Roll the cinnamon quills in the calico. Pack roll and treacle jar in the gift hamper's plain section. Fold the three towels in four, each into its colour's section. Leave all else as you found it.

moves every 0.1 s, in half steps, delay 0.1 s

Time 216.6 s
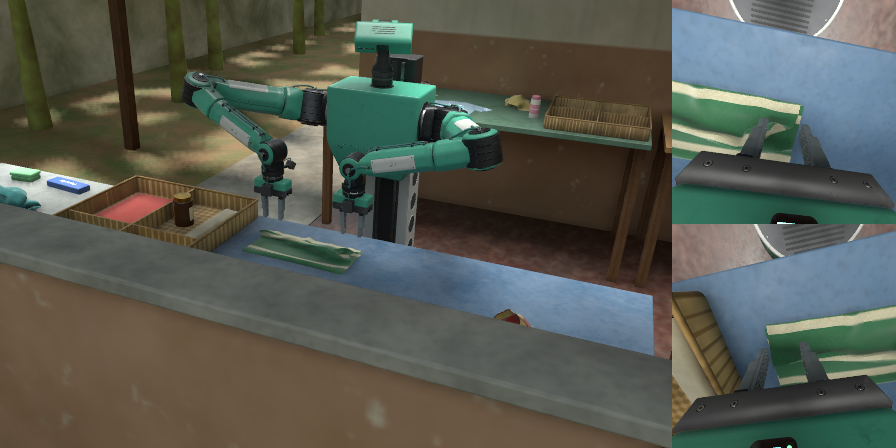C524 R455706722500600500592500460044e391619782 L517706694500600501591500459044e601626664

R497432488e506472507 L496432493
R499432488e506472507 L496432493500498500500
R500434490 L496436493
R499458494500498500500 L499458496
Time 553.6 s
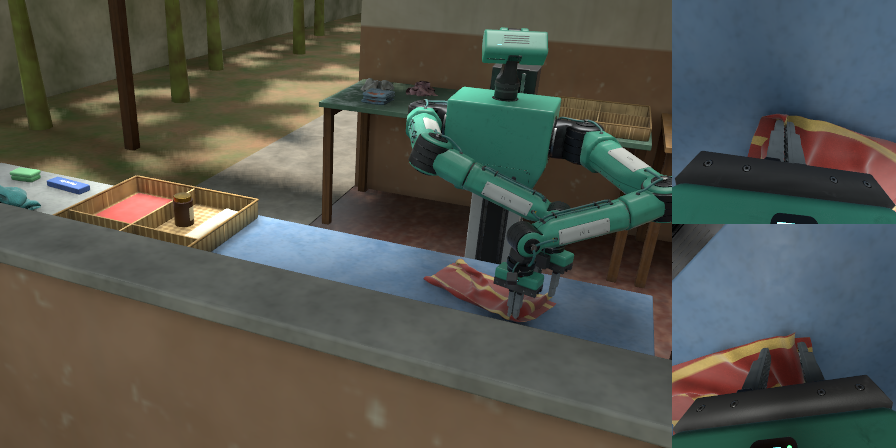C524 R646719631499600500566500425038e568636674 L619722604501600500422500562002e707646625

R505502495 L498498502509500504500
R507502492502500500500 L500498502510502506500
R505500493 L500498502510502506500e500502500
R505500493502502502500 L498498502509500504500
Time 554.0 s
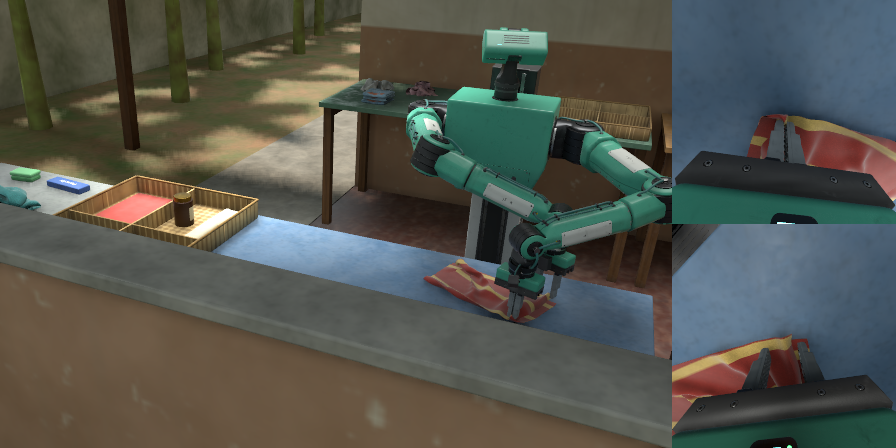C524 R647720629500600501566501425038e570638673 L619722604498600506422494563002e708647625

R507502492 L497496503511500504500
R509502492 L498496502511500504500
R507502492500500502500 L500496502511502506500
R505502493 L500498502510502506500
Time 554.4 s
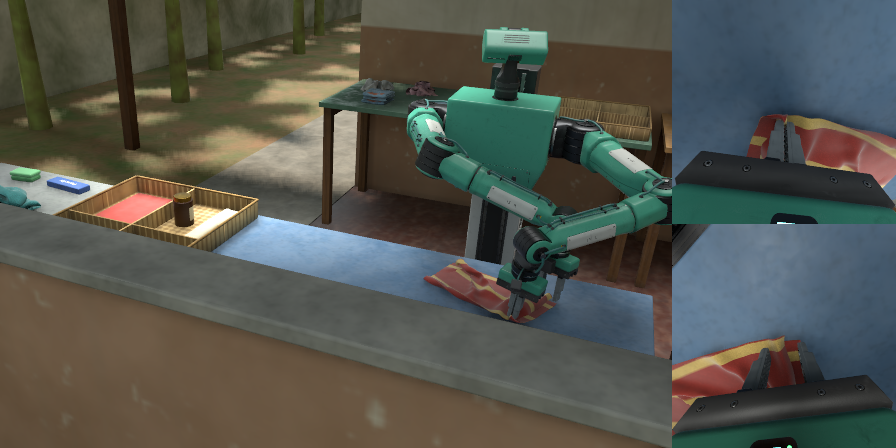C524 R649721627499600502566502425038e574639673 L619722604495599515423487562002e709648625

R505502493502500500500 L498498502509500504500
R503502495 L498496502
R500504500
R498508502 L500498502500500500500
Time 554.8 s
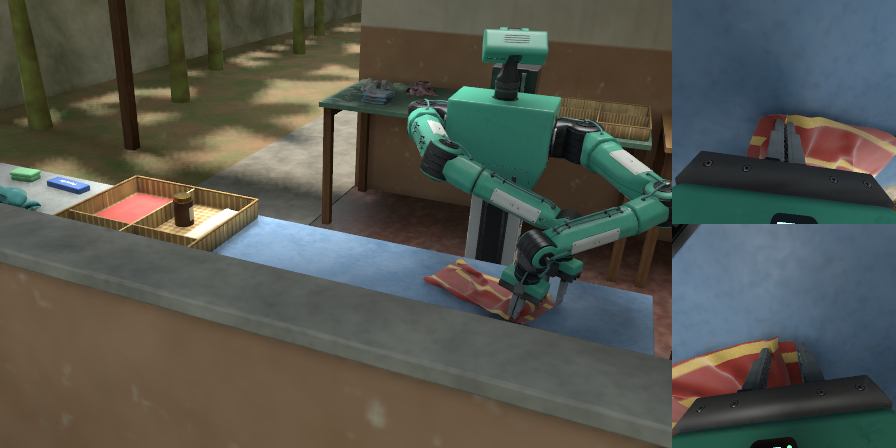C524 R650722625498600503566504425038e576641673 L619722604492598520423481561002e709649625

R498508502 L500498502
R500508502
R498506502
R498502502
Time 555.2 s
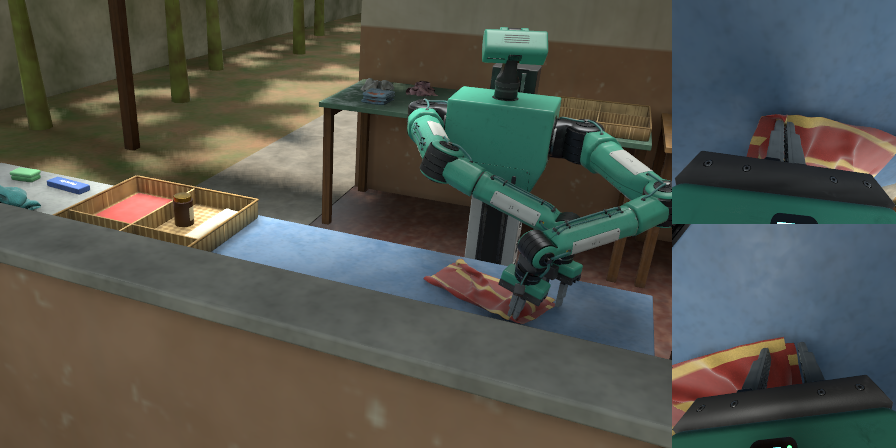C524 R650724625498600503566503425038e576642673 L619722604492598520423481561002e709649625

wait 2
R498500502 L498498502
R498502502
R498504502
R498504502
R498504502
hold
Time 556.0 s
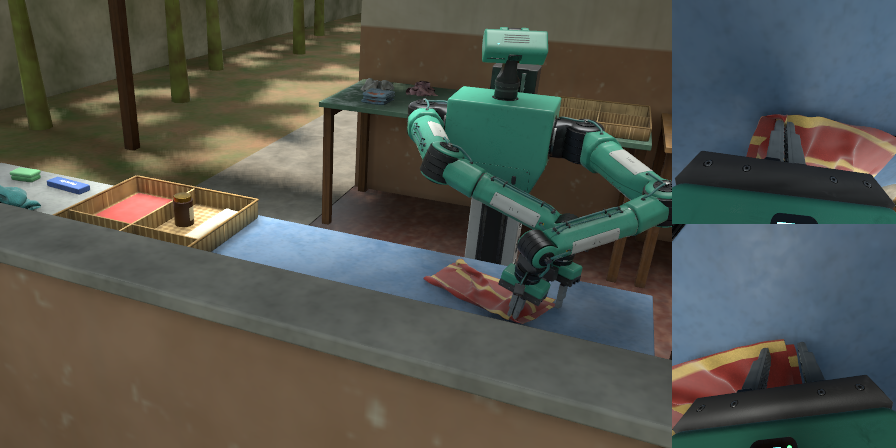C524 R650724625498600503566504425038e576643673 L619722604492598520423481561002e709649625

R498506502
hold
R498504502498500500497
R497504505
R497504505500500500496
R497504505
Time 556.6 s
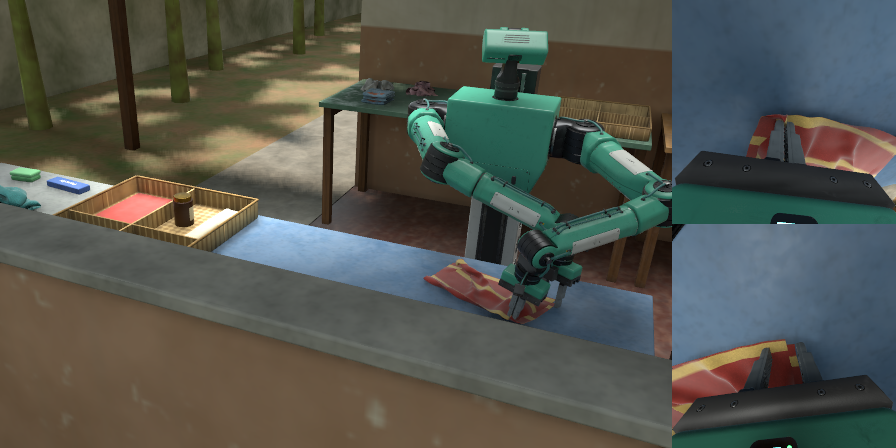C524 R649724626498600503566504425032e576643673 L619722604492598520423481561002e709649625

R497504505500500500496
R495504505
R495504505500500500496
R495504507
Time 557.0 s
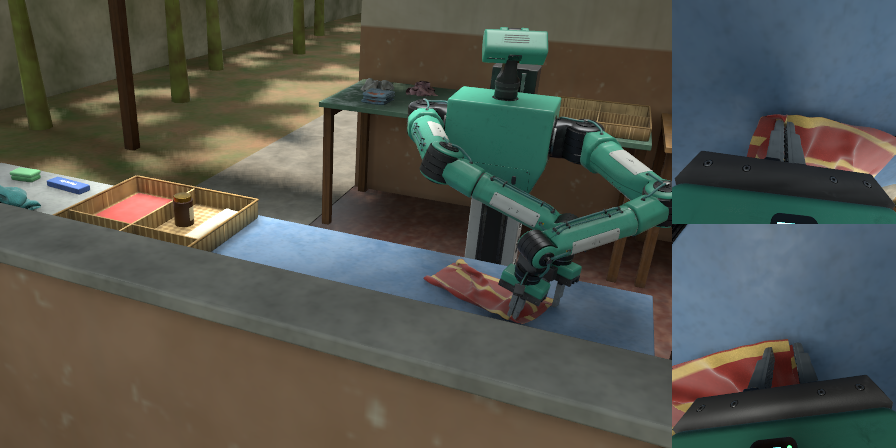C524 R649724626497600504566505425025e576643673 L619722604492598520423481561002e709649625

R497504507500500500497
R495504507
hold
hold
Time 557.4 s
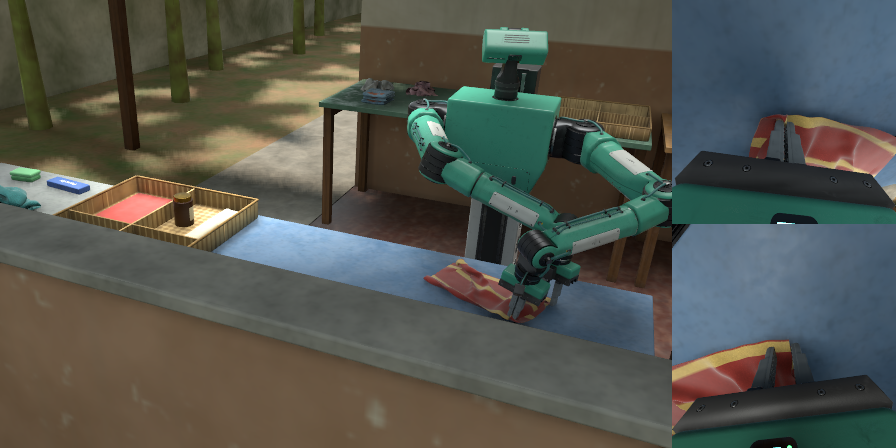C524 R648724627497600504566505425022e575642673 L619722604492598520423481561002e709649625

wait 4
R498494502498502498508
R498490502498502498515
R497490505498500498500
R493492508498500498507
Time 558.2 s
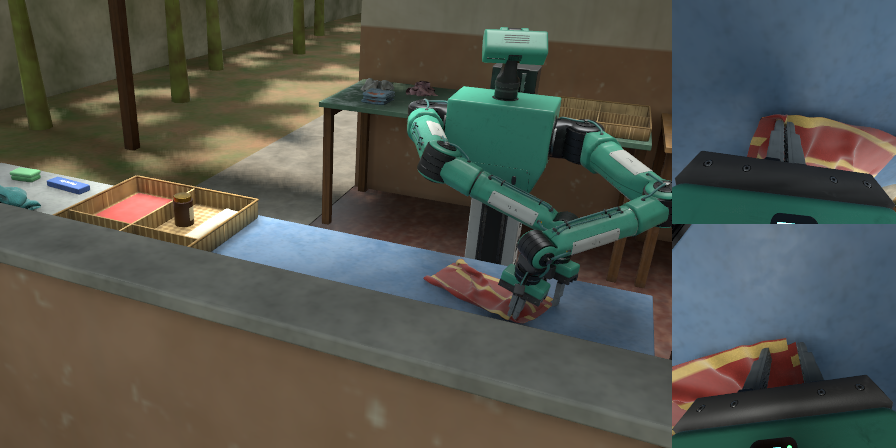C524 R648723627498600503565504424037e574641673 L619722604492598520423481561002e709649625

R491492508498500498500
R493494506498500498500
R497496503
hold
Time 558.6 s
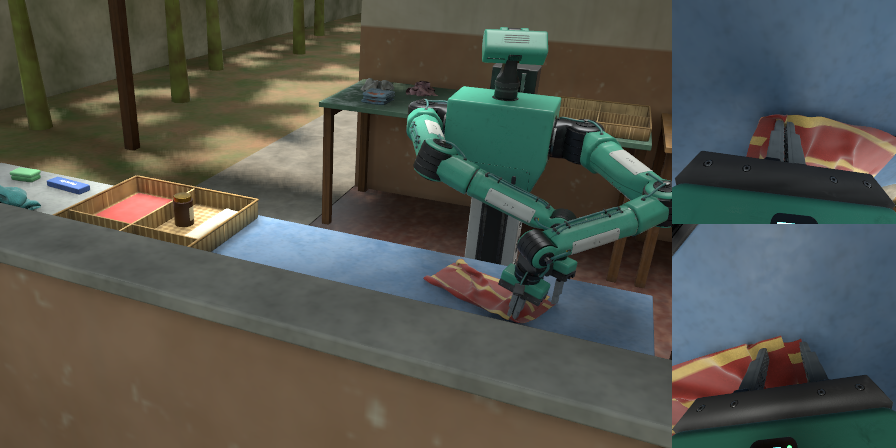C524 R647722628499600501565502424044e571640673 L619722604492598520423481561002e709649625

hold
hold
R495490505
R490482510
R485486516
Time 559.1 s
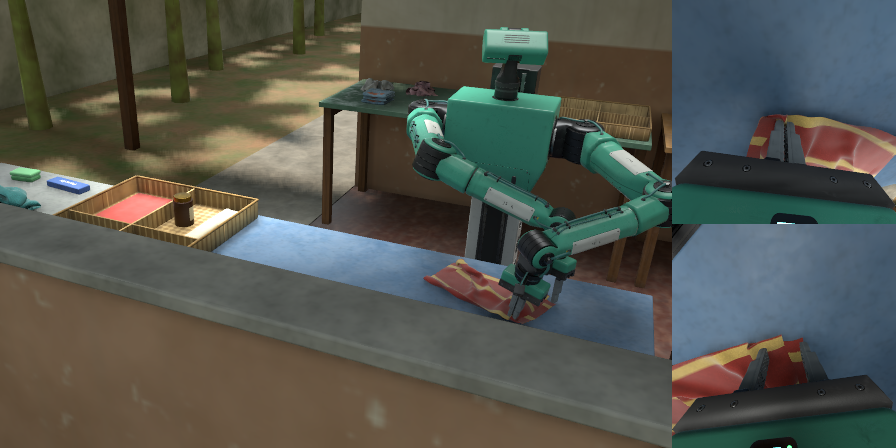C524 R646721628499600501565502424044e570639673 L619722604492598520423481561002e709649625

R485496517
R490504512
R499508504
R502510500
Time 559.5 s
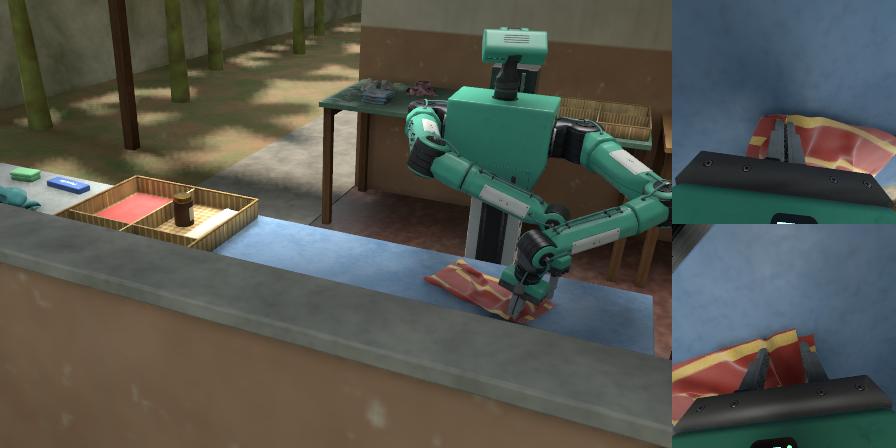C524 R644721630499600501565501424044e567639674 L619722604492598520423481561002e709649625

R502510498
R502506498
R503504497
R505502497
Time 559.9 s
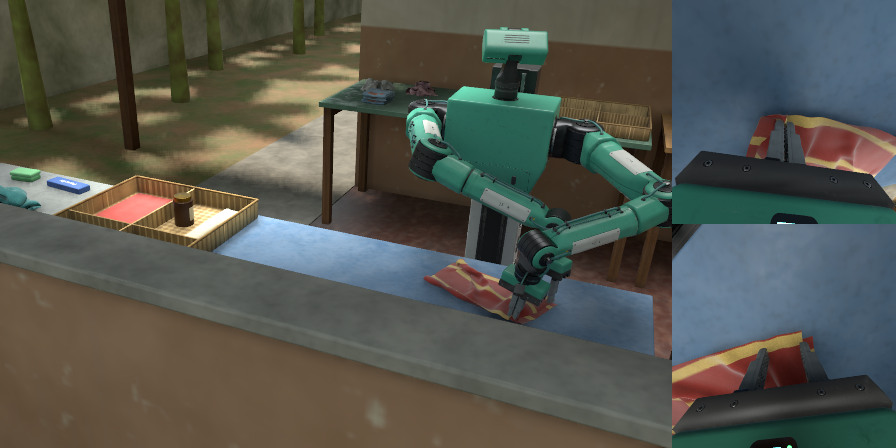C524 R645723629499600501565502424044e569641673 L619722604492598520423481561002e709649625

R505502497
R505502497
R503502497
R502500498
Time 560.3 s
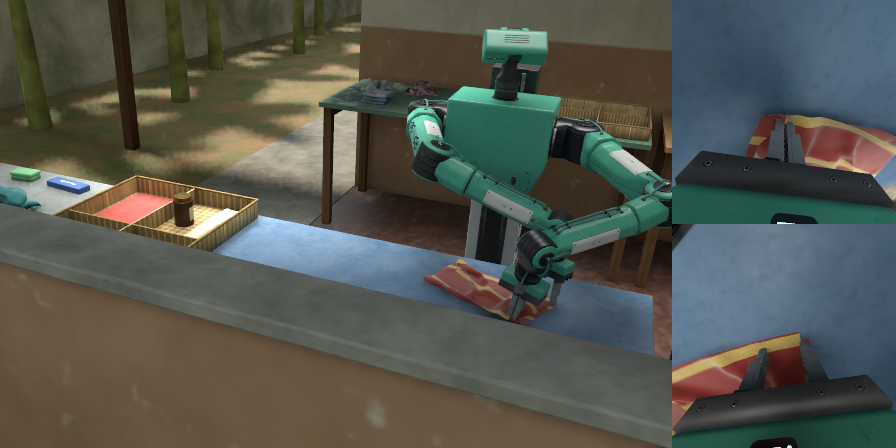C524 R646724628499600501565502424044e571642673 L619722604492598520423481561002e709649625

hold
hold
hold
R498494502500500498500
R500490502
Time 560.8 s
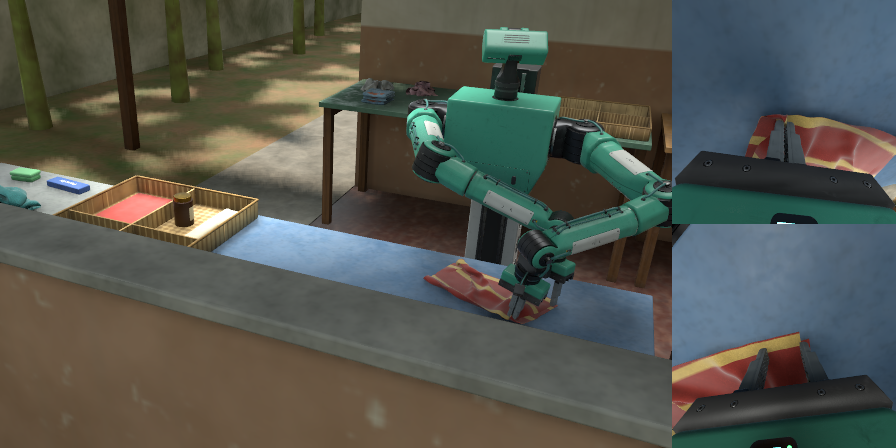C524 R646724628499600501565501424044e570642673 L619722604492598520423481561002e709649625

R503492495
R505496493
R503500495
R500502500
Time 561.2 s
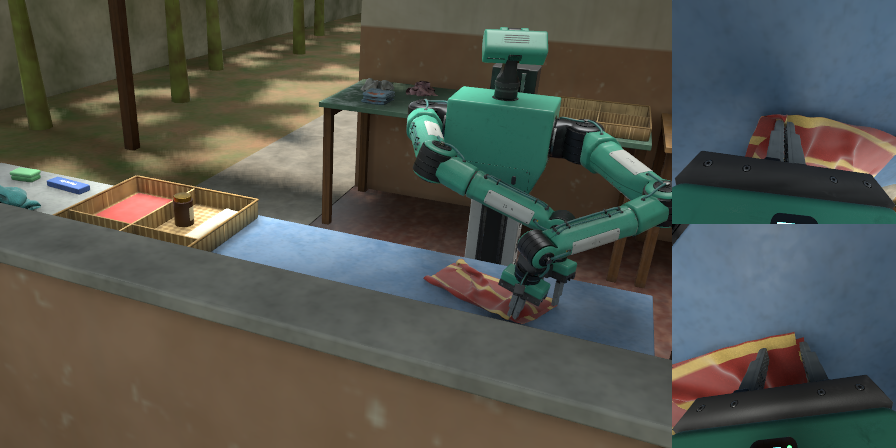C524 R647723626500600501565501424044e572642673 L619722604492598520423481561002e709649625

R498504502
R499504504e508500498
hold
hold
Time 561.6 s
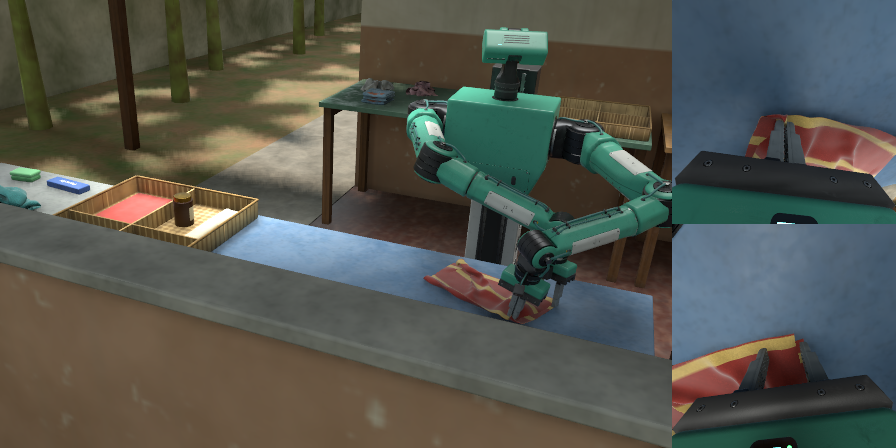C524 R647724626500600501565501424044e572642673 L619722604492598520423481561002e709650625

hold
R498500502
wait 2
R498500502
R498504502
R498506502
R498508502
hold
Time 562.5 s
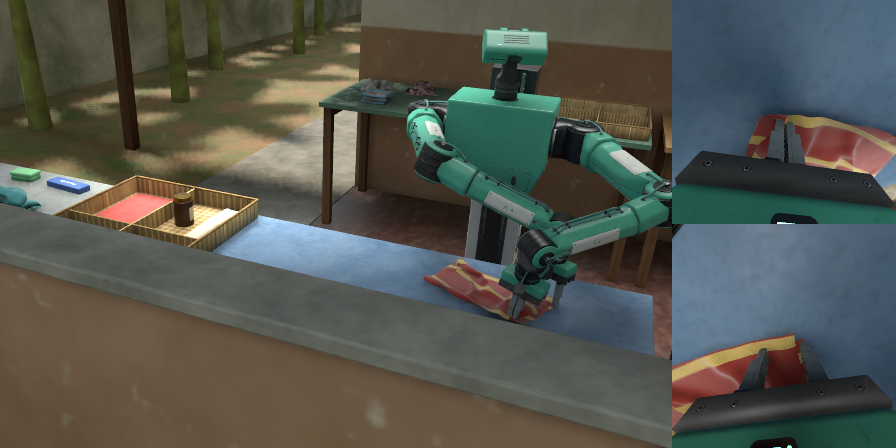C524 R647724626500600501565501424044e572642673 L619722604492598520423481561002e709650625

R498510502
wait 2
R498510502498500500497
hold
R497510505500500500497
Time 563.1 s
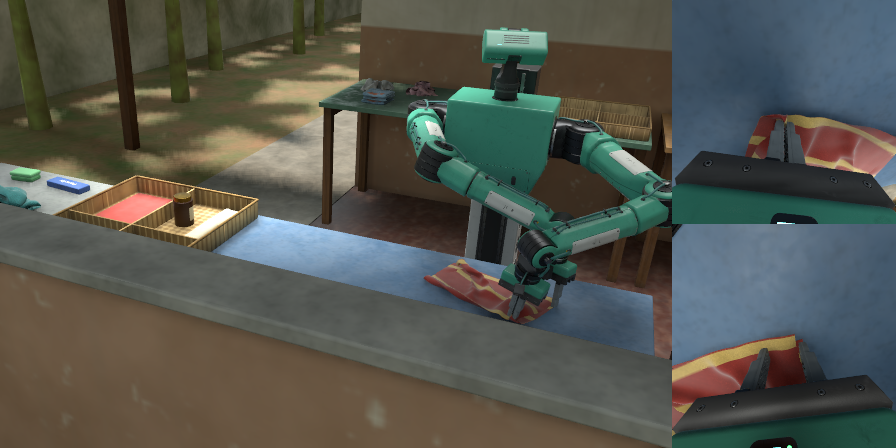C524 R647724626499600501565501424041e572642673 L619722604492598520423481561002e709650625

hold
R497508505
hold
R497510505
hold
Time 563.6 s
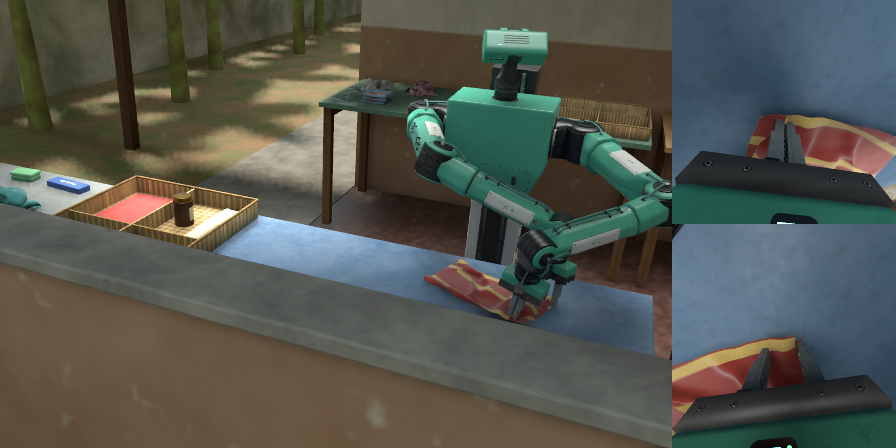C524 R647724627499600501565501424038e572642673 L619722604492598520423481561002e709650625

R497510505500500500504
hold
hold
R498510502500500500497
hold
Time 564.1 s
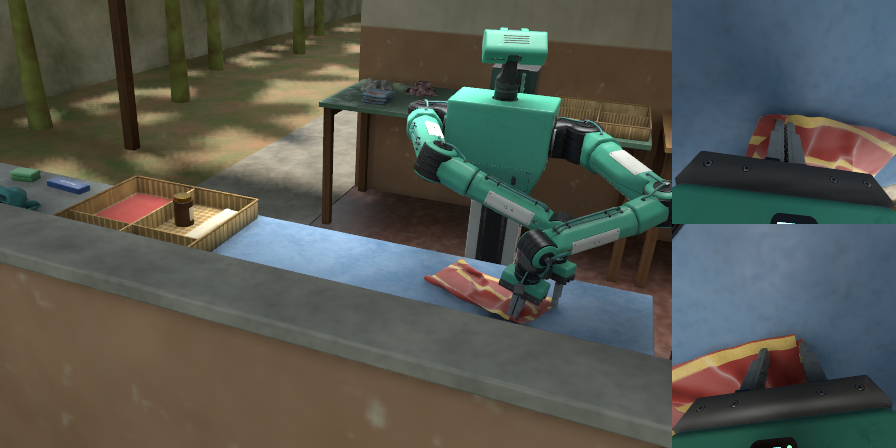C524 R647724627499600501565501424042e572642673 L619722604492598520423481561002e709650625

hold
hold
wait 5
R497510505500500500495
hold
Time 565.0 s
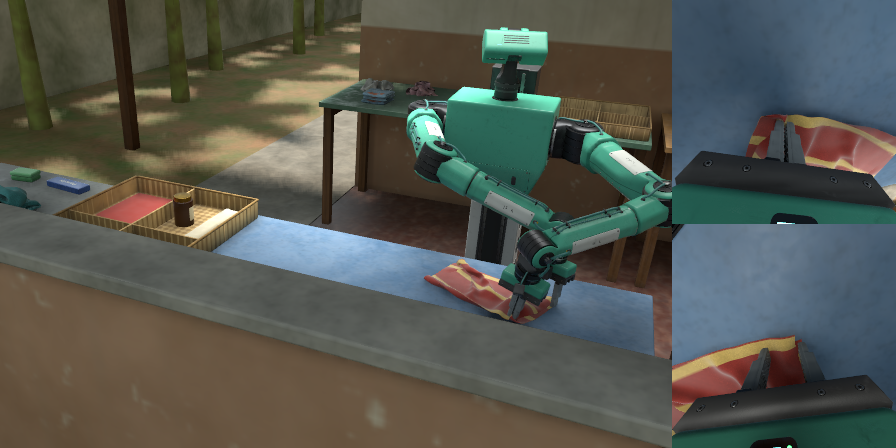C524 R647724627499600502565502424036e572642673 L619722604492598520423481561002e709650625

R495510507498500500495
R495510507
R495510507500500500496
R493510508
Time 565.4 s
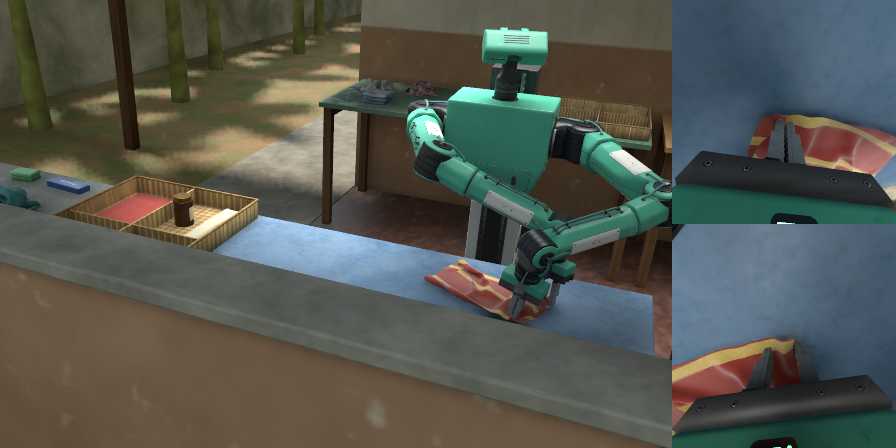C524 R646724627499600501565501424026e571642673 L619722604492598520423481561002e709650625

R495510507500500500496
R494510510
R495510507500498500496
R493510508
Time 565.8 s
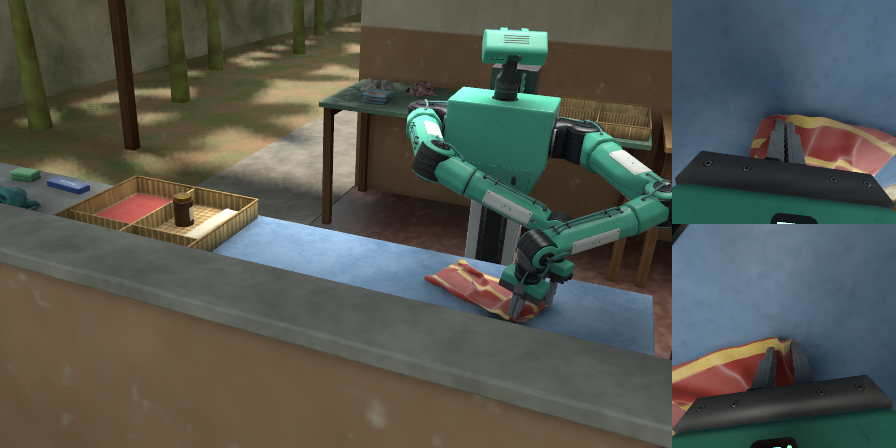C524 R646724628499600501565502424018e570641673 L619722604492598520423481561002e709650625

R495510507502500502496
R493510508
hold
hold
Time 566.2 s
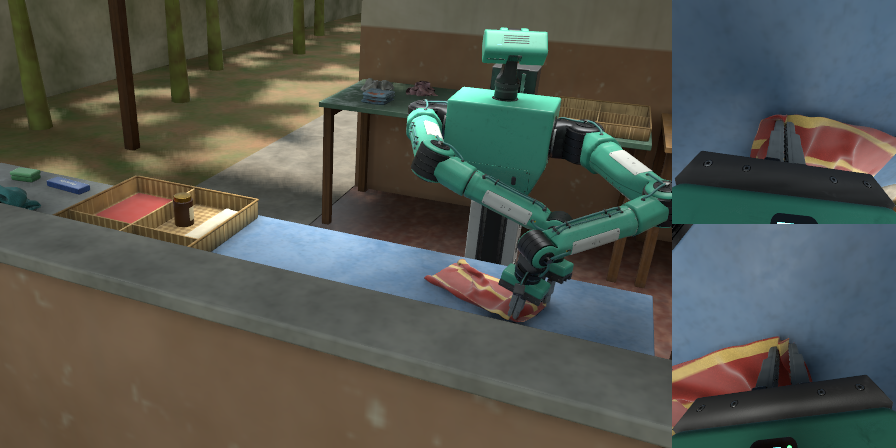C524 R645724629499600502565503424014e570642673 L619722604492598520423481561002e709650625

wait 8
R495510507500500500497
hold
R495510507502500502497
hold
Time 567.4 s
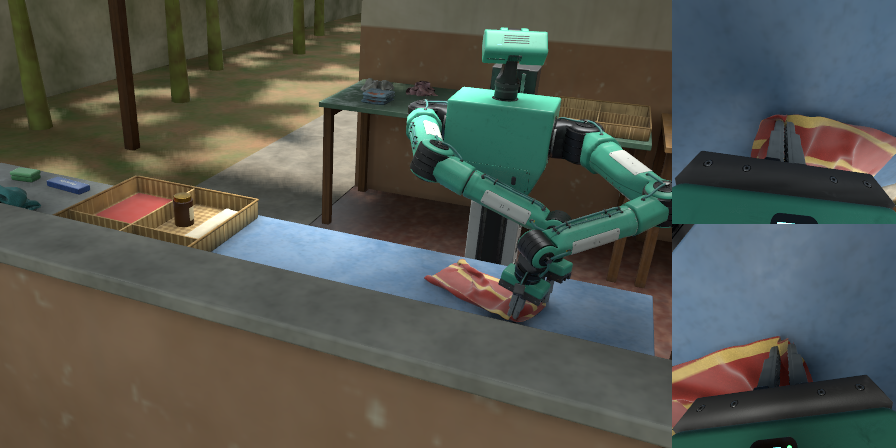C524 R645724629499600502565502424010e569642673 L619722604492598520423481561002e709650625

R495510505500500502497
R495510507500500502500
R495510507
R495510507
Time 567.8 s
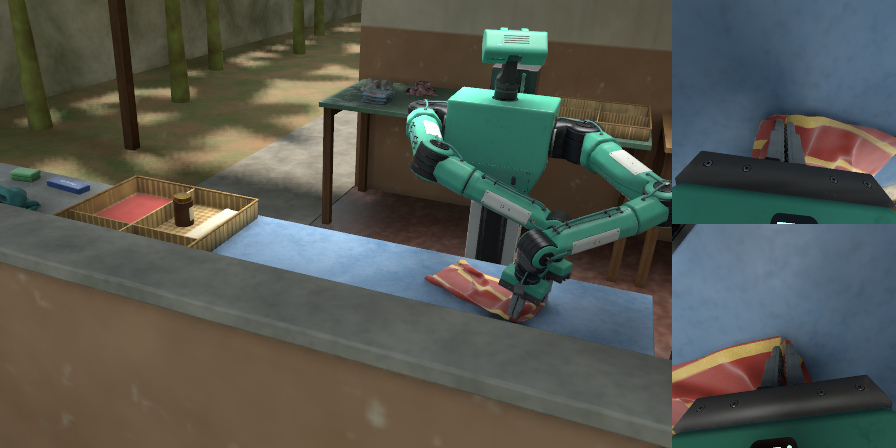C524 R645724629498600503565504424006e570641673 L619722604492598520423481561002e709650625

hold
hold
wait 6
R495504505 L498496502498502500500
R495496505 L498492502496502499500
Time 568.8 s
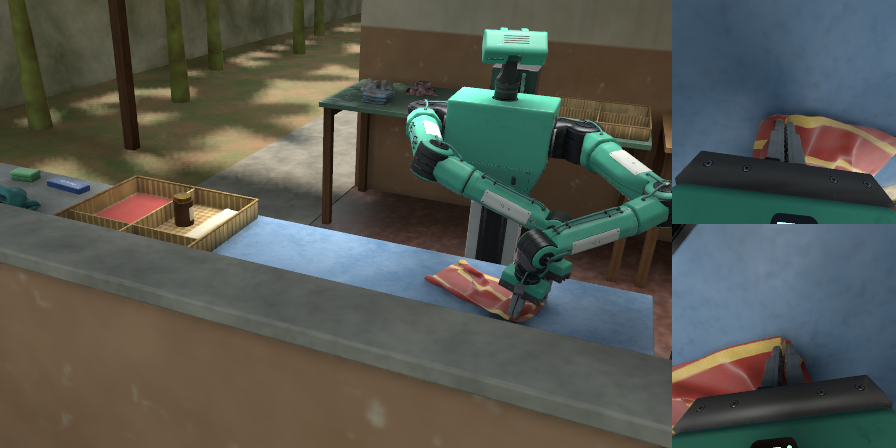C524 R644724630498600503565504424006e569641673 L619721604492598520424481562002e709649625

R495490505500498500500 L498490502493502497500
R497484505498498498500 L497490503493504497500
R499482504 L497490503493504497500
R499484504498500498500 L498490502493504497500
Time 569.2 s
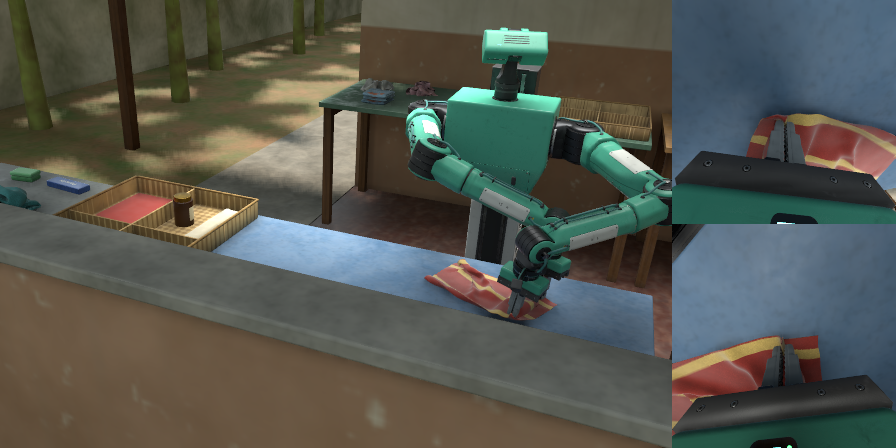C524 R644722630498600502566503424005e567640674 L618720604494599515425486564002e708648625

R498502502500500500500 L500500502502500502500
hold
hold
hold
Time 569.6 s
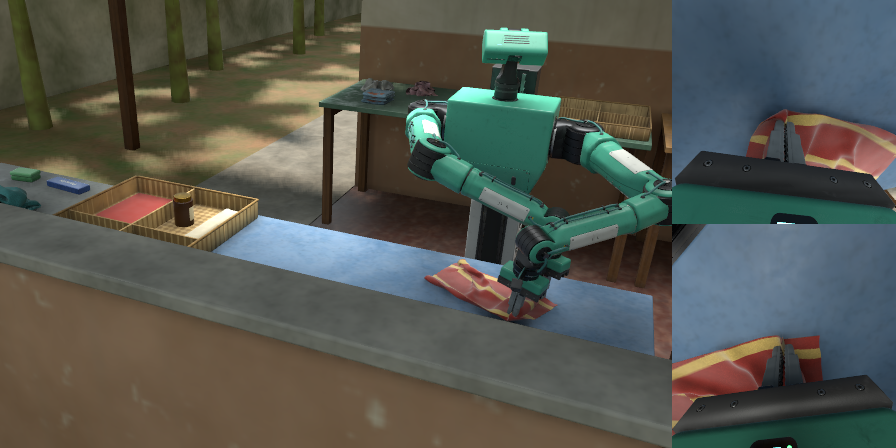C524 R644722630498600502566503424005e567640674 L619720604494598516425484564002e709648625

hold
R498498502500500500497
hold
R500498502
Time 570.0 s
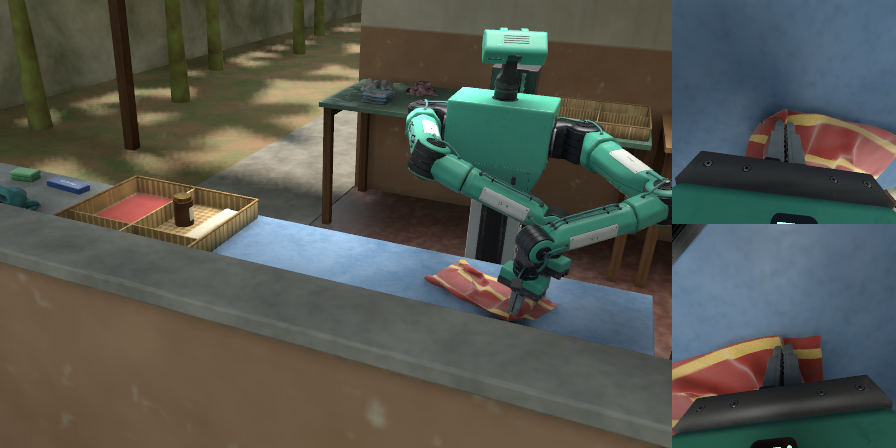C524 R644722630498600503566503425003e567640674 L619720604494598516425484564002e709648625

hold
hold
R498498502500500500504
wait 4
R497494503498504498500 L498498502500502500500
R495490503498508498500 L496500501502504502500
R494488501498510498500 L496500499504506501500
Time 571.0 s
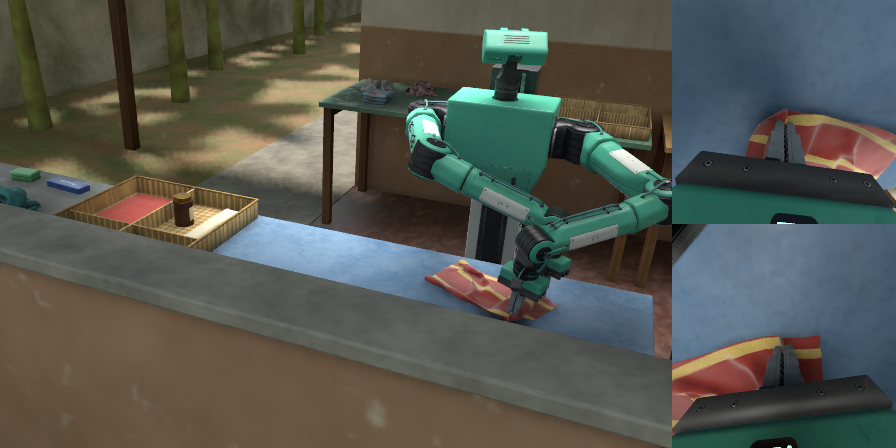C524 R643722630499600502564502423003e566639674 L618720604494598517426484565002e708648625

R494488501498510498500 L498502498504506501500
R494488501498510498500 L498502498504506501500
R495488503498508498515 L498500500505504503500
R498492500498504498507 L498498500502502502500
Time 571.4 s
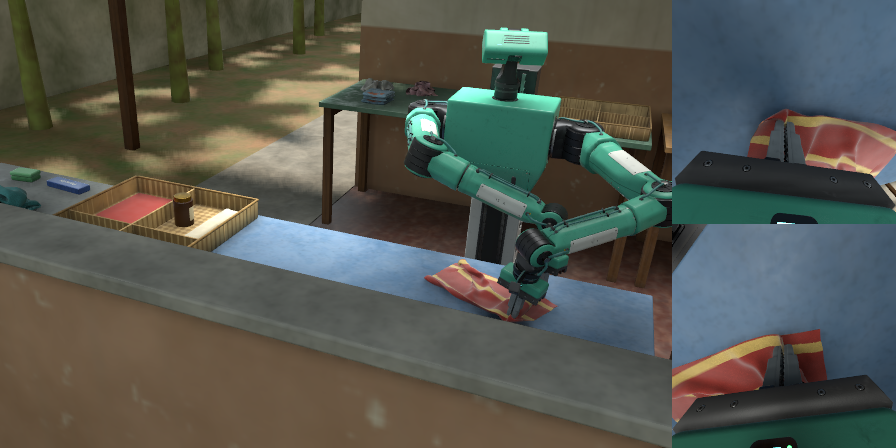C524 R642719630500600500558500419004e564638674 L618721603493598521429481567002e707650625

R503496495498500500505
R505498495500498500500 L498498502
R505498495500498500518
R505498497500498500500
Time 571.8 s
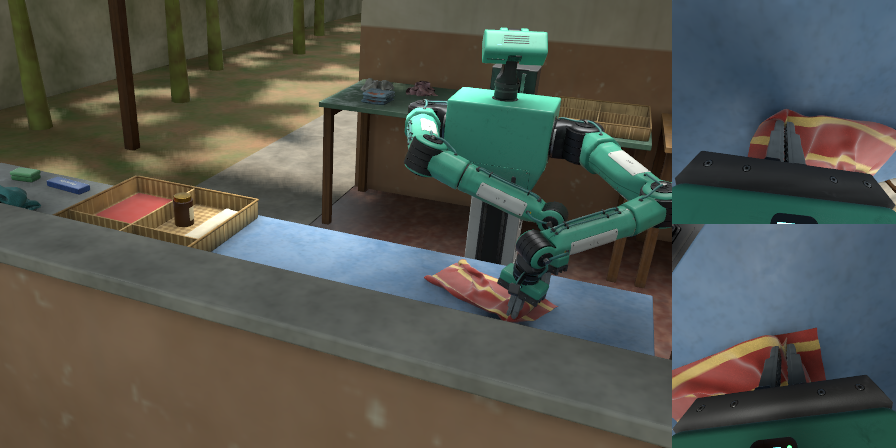C524 R643719629500600500558500419009e566638674 L618721603493597521429480567002e707650625

R503498497500498500527
R503496495
R505496495500498500500
hold
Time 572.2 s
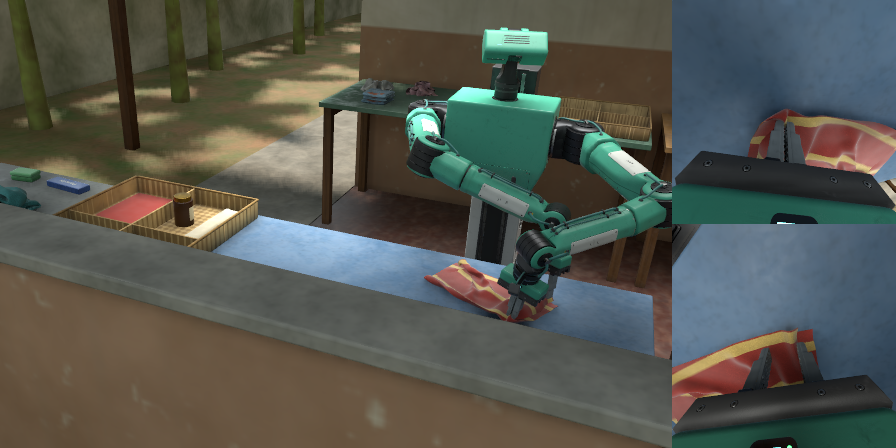C524 R644718627500600500559500419036e567639674 L618721603493597521429480567002e707650625

hold
hold
R502500498 L498498502502504502500
R506504490500500500503 L498498502507506503500
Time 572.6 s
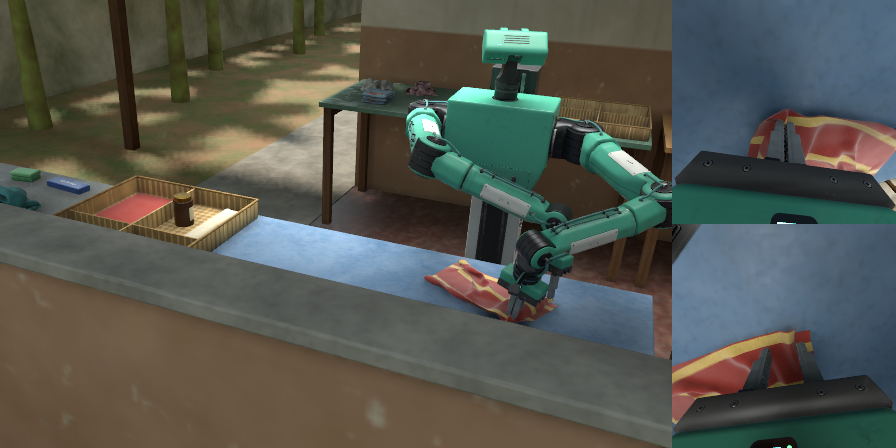C524 R644718627500600500560500420036e568639674 L618721603493597522429480568002e707650625

R508506490 L498498502507506503500
R506504490500502502495 L500498502506506501500
R504502489 L500498502506506501500
R504504491502502500500 L499498504506506501500
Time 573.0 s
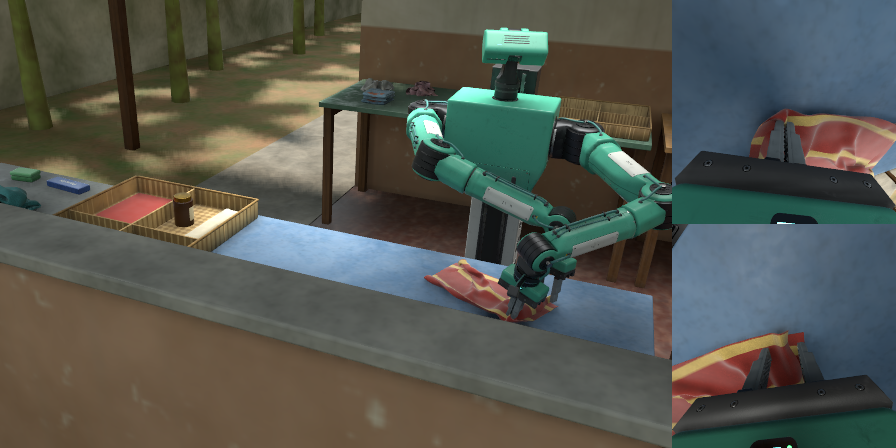C524 R646720624499600501559501419034e572641673 L618721603493596527433475570002e706651625

R503506495 L499498504504504501500
R502506500
R500506502498500500500 L500498502
R500506502
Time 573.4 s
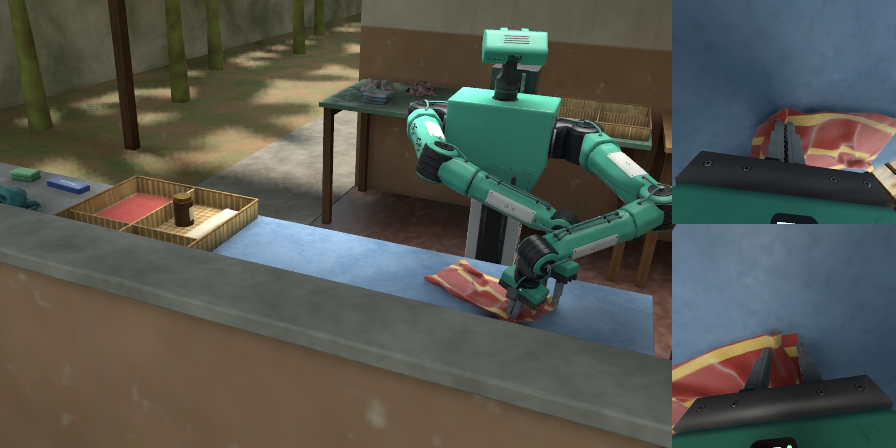C524 R647722623499600502558502419034e573642673 L618721603493595530434473571002e705652625

R498506502
R498506502
R498506502 L498498502
R498504502e508502498
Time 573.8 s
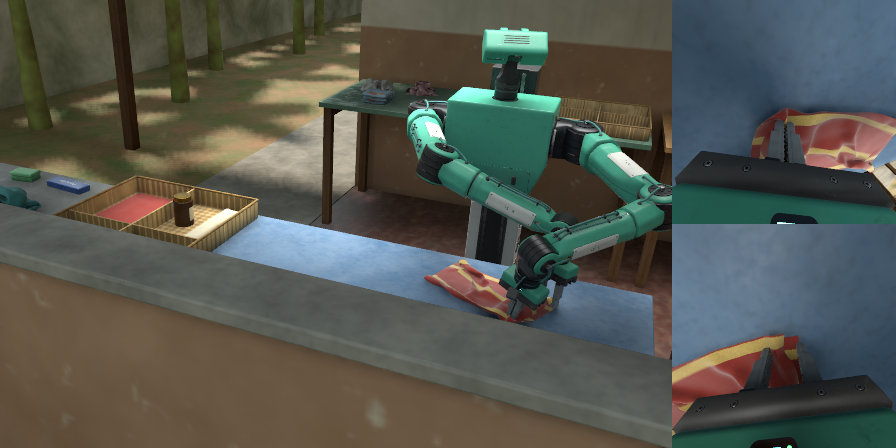C524 R647723623499600501558501419034e574644673 L618721603493595530434473571002e705652625

Le496500499
R500498502
hold
hold
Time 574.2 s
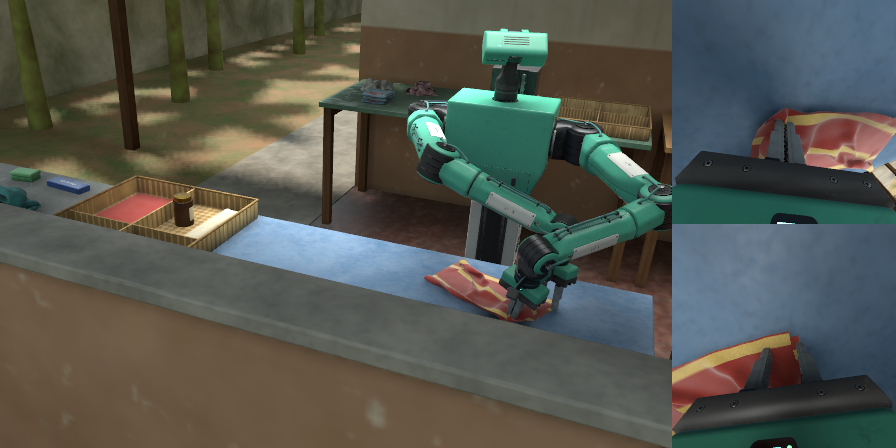C524 R647724623499600501558501419034e574643673 L618721603493595530435473571002e705651625

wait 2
R498502502
R498506502
R498508502
R498510502500500502500
hold
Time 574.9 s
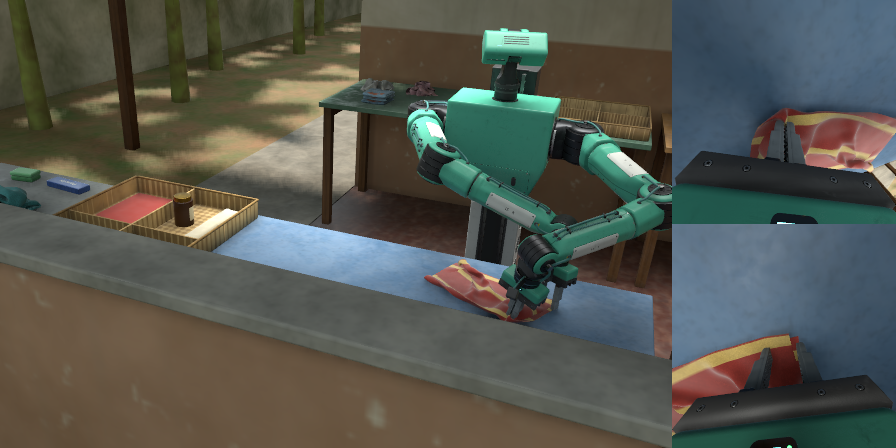C524 R647724623499600501558502419034e575643673 L618721603493595530434473571002e705651625

R498510502500500500500
hold
R498510502500500500497
R497510505
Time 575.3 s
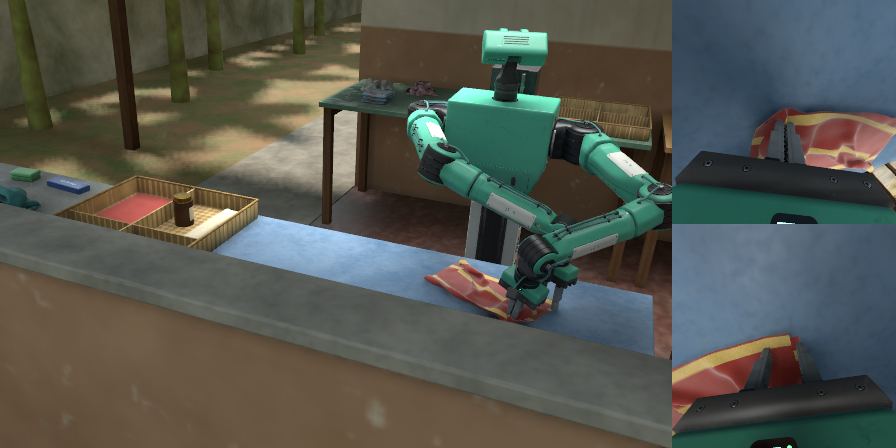C524 R647724623499600502558502419034e575643673 L618721603493595530434473571002e705651625

R497510505500500500494
R497510505
R497508505500500500497
R495508507
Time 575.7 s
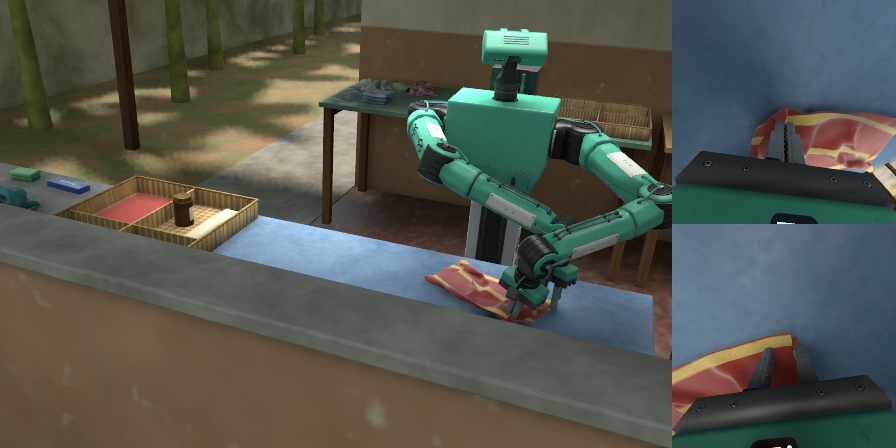C524 R647724623499600502558502419027e574643673 L618721603493595530434473571002e705651625

R495510507
hold
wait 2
R497508505500500502504
R497510505
